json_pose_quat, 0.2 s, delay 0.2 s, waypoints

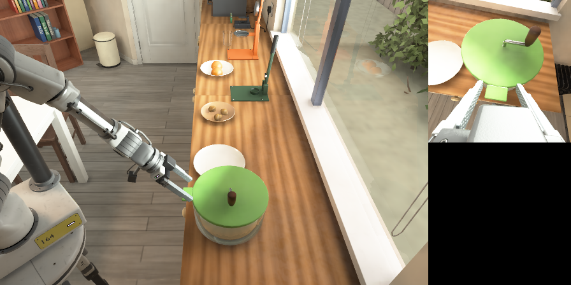R 257 438 1073, 42 45 -79, 76 -65 3, 68. Camera 731 73 1786, -53 53 -66, 71 70 0
{"arm": {"position": [0.257, 0.438, 1.073], "rotation": [0.123, -0.856, -0.400, -0.303], "gripper": 0.068}}

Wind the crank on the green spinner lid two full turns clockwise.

{"arm": {"position": [0.268, 0.443, 1.102], "rotation": [0.103, -0.827, -0.479, -0.275]}}
